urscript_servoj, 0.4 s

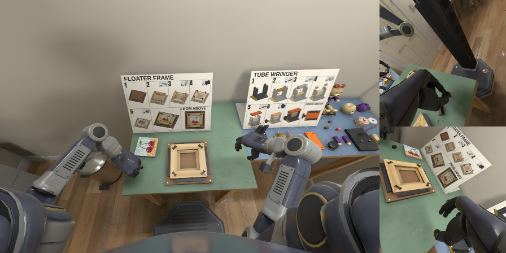R joints 23 -7 9 120 34 -96 -57, 345 -244 117, 0 0 -100, 82 58 -1, 38, tips 15 20 124, 24 73 125, 7 73 125, -10 40 66, -21 39 59. L joints 78 46 -100 90 81 -96 -110, 300 235 48, -1 -2 -100, 63 78 -2, 0, tips 15 -38 125, 16 -57 126, 7 -44 65, -10 -42 58, -22 -41 53. Torso joints 661. Base. Camera 102 -2 709, 54 -3 -84, -5 -100 0
servoj([0.3962, -0.1156, 0.1496, 2.1004, 0.6012, -1.6713, -0.9964]) # right
rq_move(154) # right
set_thumb([0.015, 0.020, 0.124]) # right
set_index([0.024, 0.073, 0.125]) # right
set_middle([0.007, 0.073, 0.125]) # right
set_ring([-0.010, 0.040, 0.066]) # right
set_little([-0.021, 0.039, 0.059]) # right
servoj([1.3678, 0.8034, -1.7456, 1.5789, 1.4198, -1.6811, -1.9244]) # left
rq_move(255) # left
set_thumb([0.015, -0.038, 0.125]) # left
set_index([0.016, -0.057, 0.126]) # left
set_middle([0.007, -0.044, 0.065]) # left
set_ring([-0.010, -0.042, 0.058]) # left
set_little([-0.022, -0.041, 0.053]) # left
set_torso([0.661])
set_base([0.000, 0.000, 0.0000])

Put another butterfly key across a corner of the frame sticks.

servoj([0.3961, -0.1171, 0.1495, 2.0988, 0.6012, -1.6686, -0.9979]) # right
set_middle([0.007, 0.074, 0.125]) # right
servoj([1.2018, 0.7600, -1.7047, 1.6965, 1.4111, -1.6585, -1.6815]) # left
set_thumb([0.016, -0.046, 0.122]) # left
set_index([0.017, -0.049, 0.124]) # left
set_little([-0.022, -0.040, 0.054]) # left
set_base([0.000, 0.000, 0.0001])
